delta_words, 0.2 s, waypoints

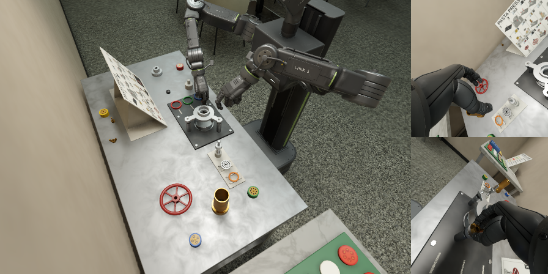R -7 803 843, 0 100 0, 28 0 -96, 9, tips 10 26 104, 20 49 105, 5 46 104, -8 36 47, -18 35 43. L 82 580 580, 0 100 0, 95 0 31, 50, tips 13 -8 105, 20 -71 105, 5 -71 105, -8 -34 56, -18 -33 50. Base. Camera 916, 0 80 60, 100 0 0

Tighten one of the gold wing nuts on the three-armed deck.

R right 1 down 1 cw 13 close 9t506519494i498491497m500493497r500499500l501499500 L right 0 tipaway 0 close 1t500500500i501500500m500500500r500500500l500500500 B500500500
